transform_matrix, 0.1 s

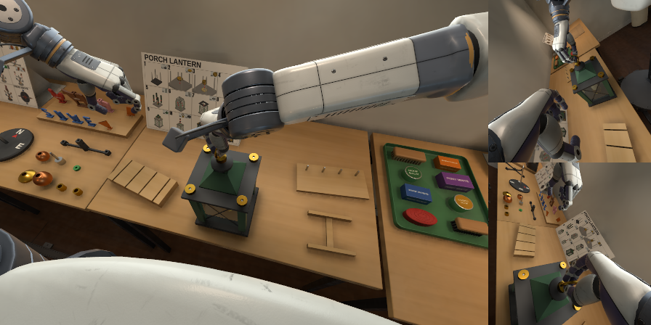R 391 140 1076, -1 1 -100, 72 69 0, 0, tips 15 42 121, 22 56 123, 6 56 123, -9 40 59, -21 41 53. L 426 392 1103, 0 0 -100, -25 97 0, 37, tips 15 -11 113, 15 -82 113, 6 -43 74, -10 -40 66, -22 -39 60. Base. Head 14 55. Camera 121 15 1449, 56 14 -82, 24 -97 0
right matrix: -0.690 0.723 -0.012 0.391 0.723 0.690 0.010 0.140 0.015 -0.002 -1.000 1.076; gripper: 0.000; thumb: 0.015 0.042 0.121; index: 0.022 0.056 0.123; middle: 0.006 0.056 0.123; ring: -0.009 0.040 0.059; little: -0.021 0.041 0.053
left matrix: -0.969 -0.247 -0.002 0.426 -0.247 0.969 0.003 0.392 0.002 0.003 -1.000 1.103; gripper: 0.037; thumb: 0.015 -0.011 0.113; index: 0.015 -0.082 0.113; middle: 0.006 -0.043 0.074; ring: -0.010 -0.040 0.066; little: -0.022 -0.039 0.060
base: 0.000 0.000 0.000
head: 0.240 0.961

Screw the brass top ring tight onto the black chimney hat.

right matrix: -0.270 0.963 -0.006 0.393 0.963 0.270 0.005 0.142 0.007 -0.004 -1.000 1.076; gripper: 0.006; thumb: 0.016 0.037 0.123; index: 0.023 0.060 0.124; middle: 0.006 0.060 0.125; ring: -0.010 0.041 0.057; little: -0.021 0.041 0.052
left matrix: -0.969 -0.247 -0.001 0.426 -0.247 0.969 0.001 0.394 0.001 0.002 -1.000 1.104; thumb: 0.016 -0.011 0.112; middle: 0.006 -0.043 0.073; little: -0.021 -0.039 0.059
